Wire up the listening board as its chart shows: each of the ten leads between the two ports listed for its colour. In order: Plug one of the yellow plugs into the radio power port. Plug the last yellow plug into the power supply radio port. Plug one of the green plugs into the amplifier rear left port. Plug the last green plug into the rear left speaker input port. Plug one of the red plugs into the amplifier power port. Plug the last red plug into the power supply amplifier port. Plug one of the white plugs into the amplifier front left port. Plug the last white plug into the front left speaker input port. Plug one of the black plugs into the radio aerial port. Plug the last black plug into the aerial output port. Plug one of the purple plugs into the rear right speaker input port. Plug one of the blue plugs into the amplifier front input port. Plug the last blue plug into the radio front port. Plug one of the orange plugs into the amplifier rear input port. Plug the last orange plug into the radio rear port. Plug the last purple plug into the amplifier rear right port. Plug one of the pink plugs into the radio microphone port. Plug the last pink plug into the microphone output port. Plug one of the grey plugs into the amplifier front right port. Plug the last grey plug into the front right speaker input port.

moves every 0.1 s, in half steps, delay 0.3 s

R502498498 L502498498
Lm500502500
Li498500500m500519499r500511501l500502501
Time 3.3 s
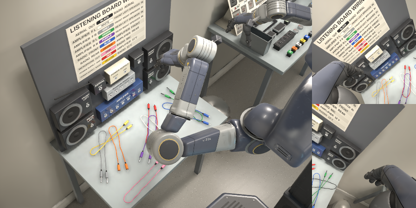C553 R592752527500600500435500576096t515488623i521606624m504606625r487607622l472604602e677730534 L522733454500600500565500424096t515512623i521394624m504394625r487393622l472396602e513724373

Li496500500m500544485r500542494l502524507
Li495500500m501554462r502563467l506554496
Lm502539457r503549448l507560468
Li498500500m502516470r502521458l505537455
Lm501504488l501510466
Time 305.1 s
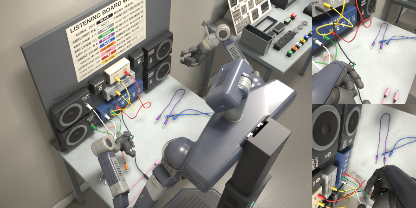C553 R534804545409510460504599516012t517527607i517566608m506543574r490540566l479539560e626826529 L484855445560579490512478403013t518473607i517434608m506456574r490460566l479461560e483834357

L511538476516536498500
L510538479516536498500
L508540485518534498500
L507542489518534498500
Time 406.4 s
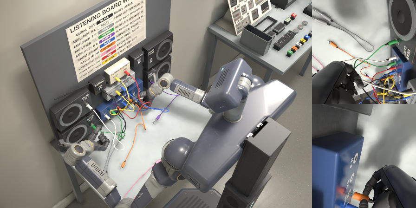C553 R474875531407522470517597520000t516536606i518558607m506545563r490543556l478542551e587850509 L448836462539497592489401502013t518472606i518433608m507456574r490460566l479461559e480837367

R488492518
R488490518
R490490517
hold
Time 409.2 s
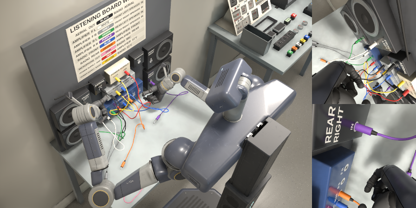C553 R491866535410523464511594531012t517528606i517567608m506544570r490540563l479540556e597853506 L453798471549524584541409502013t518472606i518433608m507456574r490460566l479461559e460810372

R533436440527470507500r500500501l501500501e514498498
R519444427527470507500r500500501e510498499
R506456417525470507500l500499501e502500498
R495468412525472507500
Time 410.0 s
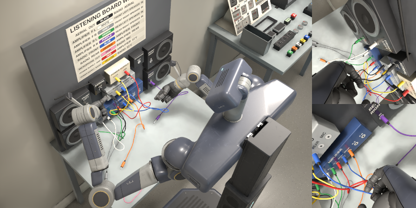C553 R505842507430536439480573565013t517528606i517567608m506544574r490540566l478539560e603855501 L453798471549523584540408502013t518472606i518433608m507456574r490460566l479461559e461810372

R471498411525472507500e474490521
R471498411525472507500
R471498413523472507500
R471502413523472505500
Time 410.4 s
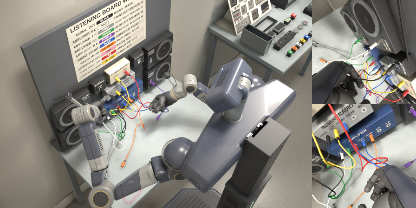C553 R500841489440544433465561571013t517528606i517567608m506544574r490540566l478539560e599854503 L453798471549523584540408502013t518472606i518433608m507456574r490460566l479461559e460810372

R471508413525472507500
R471516413525472507500e447480514
R474530419525472507500e453482508
R477544426525474507500e464490498
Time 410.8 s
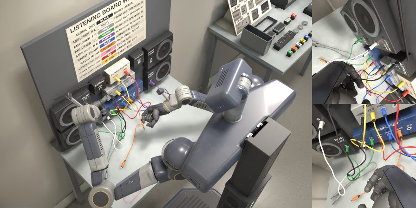C553 R494842470453555431447545572013t517528606i517567608m506544574r490540566l478539560e589851507 L453798471549523584540408502013t518472606i518433608m507456574r490460566l479461559e460810372

R483560442525474507500e483498492
R487574457525472507500e499504494
R493586477525472507500e514508496
R497592490525474507500e522506501
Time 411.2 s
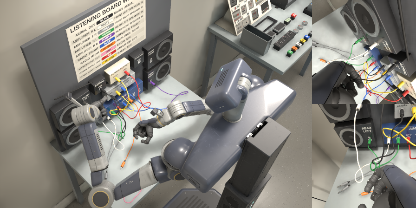C553 R488849452464566434430528566013t517528606i517567608m506544574r490540566l478539560e579848509 L452798471549523584540408502013t518472606i518433608m507456574r490460566l479461559e460810372

R496592502525474507500
R491590511525472505500
R481586522523474505500
R466576536521478506500e479478525
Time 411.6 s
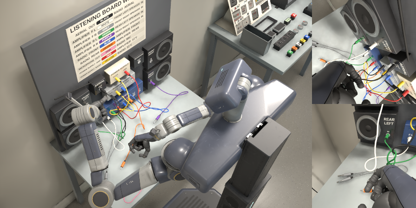C553 R486870445475578443415511552013t517528606i517567608m506544574r490540566l478539560e582849508 L453798471549523584540408502013t518472606i518433608m507456574r490460566l479461559e460810372

R452548550512488503500e465468528
R446520555e463466525
R464504539e476478515
Re493492505
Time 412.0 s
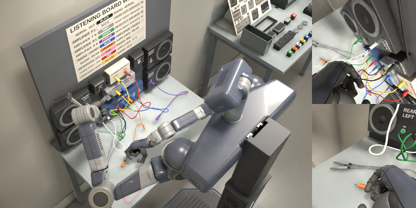C553 R481887450481585451407501537013t517528606i517567608m506544574r490540566l478539560e580846511 L453798471549523584540408502013t518472606i518433608m507456574r490460566l479461559e460810372

R502498502500500502500 L504498500
hold
hold
R486518484
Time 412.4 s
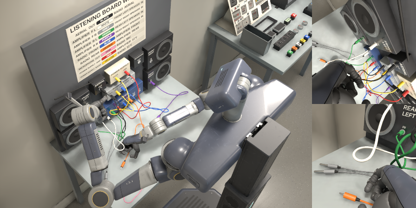C553 R473890458482586452407501536013t517528606i517567608m506544574r490540566l478539560e574842515 L452798471549523584540408502013t518472606i518433608m507456574r490460566l479461559e460810372

R472536469500502500500
R476540471
R488536485
R498528496
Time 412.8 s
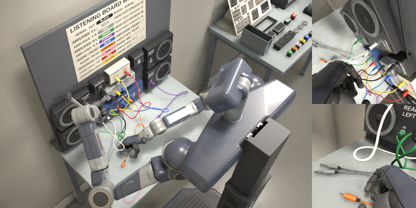C553 R472891457482586452407500536013t517528606i517567608m506544574r490540566l478539560e573842513 L452798471549523584540408502013t518472606i518433608m507456574r490460566l479461559e461810372

R502520500
hold
R502502498
Ri500499500
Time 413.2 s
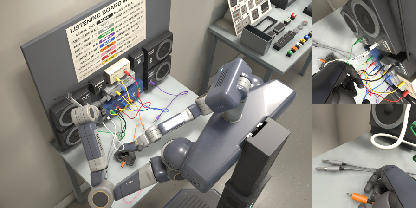C553 R468899453482586452407500536013t517528606i517567608m506544574r490540566l478539560e570844508 L452798471549523584540408502013t518472606i518433608m507456574r490460566l479461559e461810372

hold
Rt500504500i500496500
Ri500495500
Rt500504500
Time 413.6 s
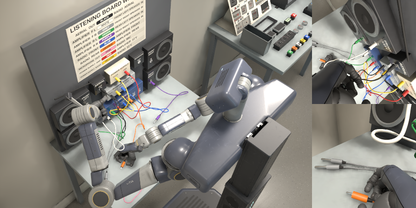C553 R468900453481586452407500537012t517528606i517567608m506544574r490540566l478539560e569844507 L452798471549523584540408502013t518472606i518433608m507456574r490460566l479461559e461810372

Ri501495500
Rt500502500i501495500
Rt500502500i501495500
Rt500503500i500495500
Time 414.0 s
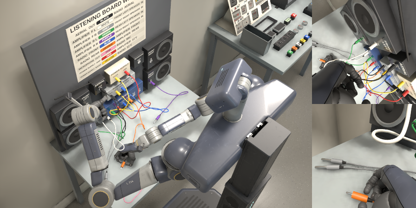C553 R468900453481586452407500536007t518531606i518562608m506544574r490540566l478539560e569844507 L452798471549523584540408502013t518472606i518433608m507456574r490460566l479461559e461810372

Rt500499500i500499500
Rt500506497i501493496m500500499r500500499l501501499
Rt501513493i502487492m500500497r500500497l501500497
Rt502518491i503484490l501500497
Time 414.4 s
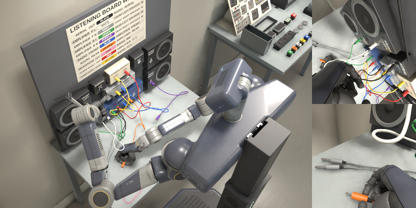C553 R468900453481586452407500537003t518533606i519558608m506544574r490540566l478539560e569844507 L452798471549523584540408502013t518472606i518433608m507456574r490460566l479461559e461810372

Rt501516492i501486491m500500497r500500497l501500497
Rt502518490i499484490m500500497r500500497l501501497
Ri502484490m500500497
Rm500500497r500500497l500500498
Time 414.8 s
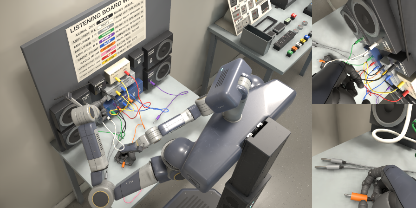C553 R468901453481586452407500537001t518534606i523556607m506544571r490540563l479539557e569844507 L452798471549523584540408502013t518472606i518433608m507456574r490460566l479461559e460810372

Rm500500497l500500498
Rm500500497r500501497l500500498
R506500499
R517492492m500501497r500501498l500501499e507502505
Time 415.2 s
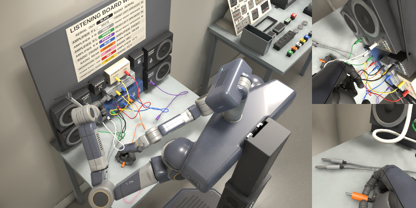C553 R468901452481586452407500536000t517535606i519556607m506544568r490540560l479540554e569844507 L452798471549523584540408502013t518472606i518433608m507456574r490460566l479461559e460810372

R530484482
R548474476496504498500t502514492i503486491r499501499l500501499
R566468476492510497500t501510495i502490494m500501499r499501499l500501499
R579466485486518498500t501508496i502491495e582538482
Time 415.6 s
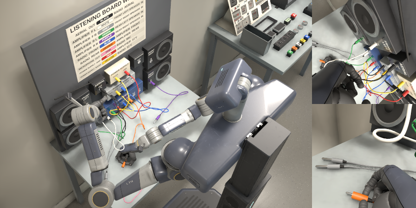C553 R469900452482586453407500537000t517535606i519556607m506544564r490541557l479540552e570845508 L452798471549523584540408502013t518472606i518433608m507456574r490460566l479461559e460810372

R586466496479524496500t501510495i502490494r500501499
R585464504477528495500t501512494i502488493e596526478
R584464508477528493500t502515492i503486491e582508498
R586468514477528493500t502516491i502484490e578494515
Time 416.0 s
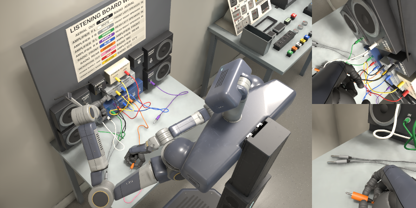C553 R484893447478582448411505546001t517535606i519556608m506546562r490542556l478542551e590854503 L452798471549523584540408502013t518472606i518433608m507456574r490460566l479461559e460810372

R587470518475528493500t503517489i501484489e576482529
R587468524475528493500e573470540
R586466530475528493500t503517490e571462542
R581464537475528493500e573454540
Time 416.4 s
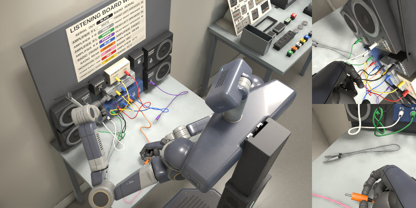C553 R500886449470575441422516560001t516535606i519556608m506546562r490543556l478542551e604854504 L452798471549523584540408502013t518472606i518433608m507456574r490460566l479461559e460810372

R576462543475530493500e575450533
R567458552477530493500e576446527
R558456560477528493500e575442521
R548456565475528493500
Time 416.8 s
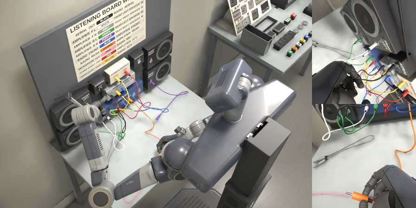C553 R517878455459564435437531571001t517535606i519556608m506546562r490543556l478542551e620847512 L452798471549523584540408502013t518472606i518433608m507456574r490460566l479461559e460810372

R539454570475528493500
R527452573475528493500t503515492i503486491
R519452574475528493500t502511495i502489494r500501499
R513454575477530495500t502511494
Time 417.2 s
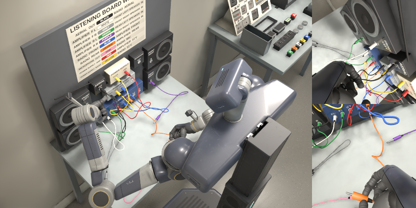C553 R529868468447555435456547576001t517535606i519556608m506546562r490543556l478542551e637835516 L453798471549523584540408502013t518472606i518433608m507456574r490460566l479461559e460810373

R507454578477530495500t502513493i503488493
R501456578475528495500t502515492i503486492e510456517
R493458577475528495500t502516490i503485490e499464522
R483460579475530495500t503517490i504484489e484492518
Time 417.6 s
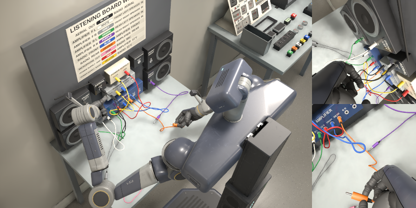C553 R532856487434545440478565573001t517535606i519556608m506546562r490543555l478542551e648820519 L453798471549523584540408502013t518472606i518433608m507456574r490460566l479461559e460810373

R473464578477530495500
R462470573477530495500
R452474568475530495500
R441480561475530495500e431494547
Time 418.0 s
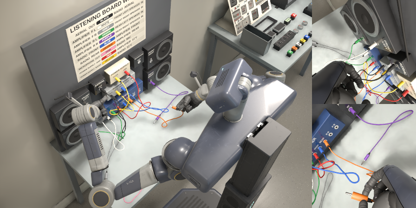C553 R530847503425539447494577564001t517535606i519556608m506546562r490543555l478542551e647816522 L453798471549523584540408502013t518472606i518433608m507456574r490460566l479461559e460810373

R432486556477528495500e423490547
R425490549477528495500e416492542
R422494542477530495500e414492537
R417498534479530494500e409492531
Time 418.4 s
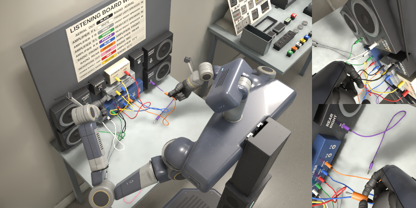C553 R519842519416534458511587548001t517535606i519556608m506546562r490543555l478542551e635816531 L453798472549523584540408502013t518472606i518433608m507456574r490460566l479461559e460810373

R412502525481526496500e406492523
R408506509488516499500e403492516
R407508493496506500500e404492509
R421510477e418496502
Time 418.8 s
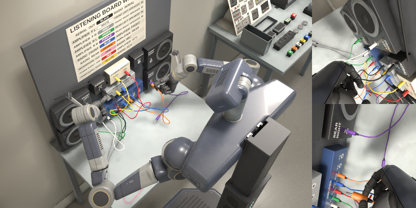C553 R499840530409532473525593526001t517535606i519556608m506546562r490543555l478542551e611814540 L453798471549523584540408502013t518472606i518433608m507456574r490460566l479461559e460810372

R442510471e437496497
R471506479e467502496
Rt502515492i503486491e490502497
Rt502513493i503487492
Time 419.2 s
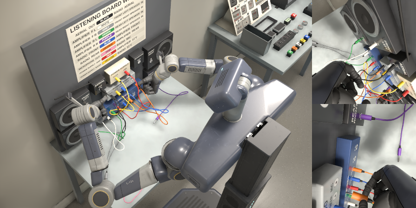C553 R481842528408531476527594521001t517535606i519556608m506546562r490543555l478542551e596813541 L452798471549523584540408502013t518472606i518433608m507456574r490460566l479461559e460810372

Rt501509496i502491495
Rt501507496i502492496
R502500500
hold
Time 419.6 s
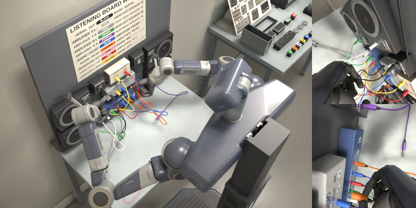C553 R477843526408531476526594522001t517535606i519556608m506546562r490543555l478542551e592813541 L453798471549523584540408502013t518472606i518433608m507456574r490460566l479461559e461810372

hold
hold
hold
hold
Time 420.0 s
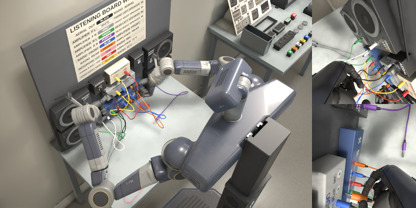C553 R477843526408531476526594522001t517534606i520556608m506546562r490543555l478542551e592813541 L452798471549523584540408502013t518472606i518433608m507456574r490460566l479461559e461810372

hold
R497502506495498495500
R491504511491496491500
R491502509
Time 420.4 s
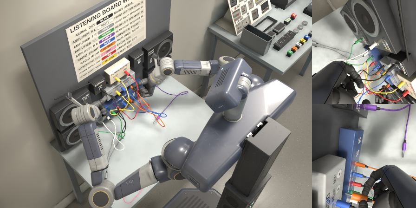C553 R477843526408531476526594522001t517534606i520556608m506546562r490543555l478542551e592813541 L452798471549523584540408502013t518472606i518433608m507456574r490460566l479461559e461810372

R493500507
R493498509
R491498511
R491496509
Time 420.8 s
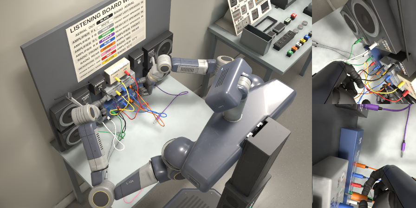C553 R476844527410534473530594518001t517534606i520556608m506546562r490543555l478542551e589812540 L452798471549523584540408502013t518472606i518433608m507456574r490460566l479461559e461810372

R493496509
R493496511500500500500t501509496i500491495
R490494513t502510495i501490494
R490496513t503512494i502488493
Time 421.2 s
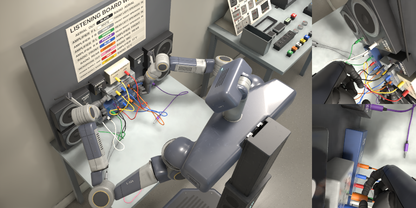C553 R473844529410534473530594518001t517534606i520556608m506546562r490543555l478542551e587812540 L453798471549523584540408502013t518472606i518433608m507456574r490460566l479461559e461810372

R490496513t503514493i502487492
R488494516t504515492i503485490
R486494518t504516491i503483489
hold
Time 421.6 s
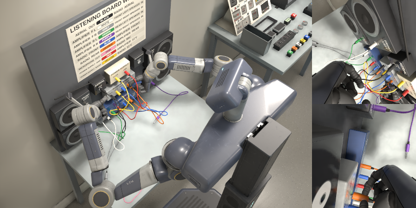C553 R472844531410534472530594518001t516535606i519557608m506546562r490543555l478542551e586811540 L453798471549523584540408502013t518472606i518433608m507456574r490460566l479461559e461810372

hold
Rt506516492
hold
hold
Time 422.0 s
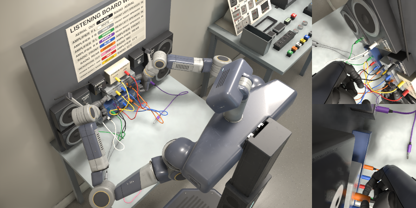C553 R471844532410535472531593518001t515535605i518557608m506546562r490543555l478542551e584811540 L453798471549523584540408502013t518472606i518433608m507456574r490460566l479461559e461810372

R497496504e498494502
R500498502e502492504
R504500500e502498502
R506500497
hold
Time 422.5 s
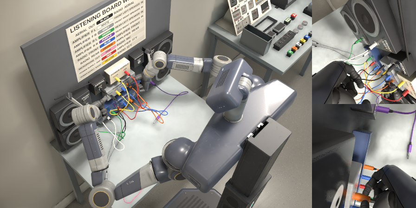C553 R471844532410534473530594518001t515535605i518557608m506546562r490543555l478542551e584810540 L453798471549523584540409502013t518472606i518433608m507456574r490460566l479461559e460810372

R504500498
hold
hold
hold
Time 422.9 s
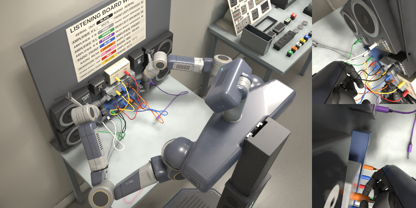C553 R471844532410534473530594519001t516535606i519556608m506546562r490543555l478542551e585810540 L452798471549523584540408502013t518472606i518433608m507456574r490460566l479461559e460810372

hold
R504500498
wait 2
Rt502509496i502491495 L505526489501498492500
Rt500501500i500499500 L506552479500494484500
R503498496t500498500i500501500 L505566473501492478500
R506498497t500497501i499503500 L505572471501494476500
R514494502t500496500i499503499 L507576471501494476500e544558479
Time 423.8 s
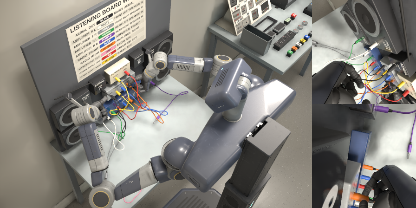C553 R471844532410534473530594519001t517535606i519556608m506546562r490543555l478542551e586810540 L453800471549522584538408502013t518472606i518433608m507456574r490460566l479461559e462812372

R529490511t500493500i499509499m500499503r500499502l500499501 L507574471501492476500
R544490517502498500500t500495499m500498507r500498506l501498505 L507568473501494478500
R553492520504494502500t501499500i500505500m500498507r500499504l500499504 L506560479500494482500
R548496516508484501500t501501500i500501500m500499507r500497504l501498504 L505536487499496490500
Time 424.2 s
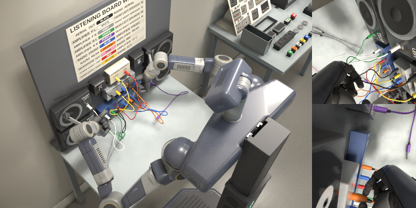C553 R473844532410534473530594518006t516531607i518559608m506546562r490543555l478542551e587811541 L453816465547512587521402503013t518472606i518433608m507456574r490460566l479461559e471826367

R540502511514472502500m500500505r500498504l500499504e532498502
R533506508518468502500l501500504e529496503
R533510506518468502500m500500502e526500501 L500498500500500500500
R533512504518468502500m500500501r500500502
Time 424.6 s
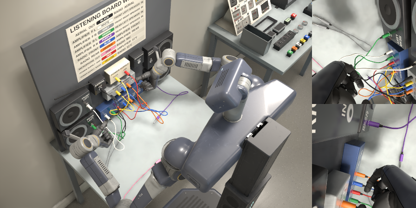C553 R483842535412535467528593525012t517527606i518567608m506543571r490540561l479539556e598811542 L454828460545505589507400502013t518472606i518433608m507456574r490460566l479461559e480835364

R531516502518468502500l500500501
R530518500518468502500
R528520499518468502500r500501501
R526522499518466502500
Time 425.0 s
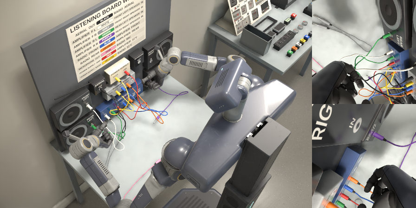C553 R490845536421539453519589542012t517528606i518567608m506543574r490540564l479539559e602812542 L454828460545505589507400502013t518472606i518433608m507456574r490460566l479461559e479835365

R524524499518468502500
R524524497518468502500e510500499
R522524495518468502500
R522524495518468502500
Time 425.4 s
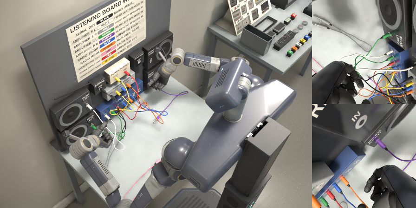C553 R497850536435546439503581558012t517528606i518567608m506543574r490540566l479539560e607814540 L454828460545505589507400502013t518472606i518433608m507456574r490460566l479461559e479835365

R519526494518468502500
R518526496518468502500
R517528494518468502500
R517528494520468502500e504500500
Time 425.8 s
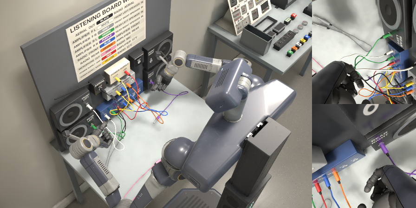C553 R501856535448553433489574567012t517528606i518567608m506543574r490540566l479539560e609815540 L454828460545505589507400502013t518472606i518433608m507456574r490460566l479461559e479835365

R517526492520468502500e502496502
R517526492518468502500
R517528492518470502500
R515528494521474508500
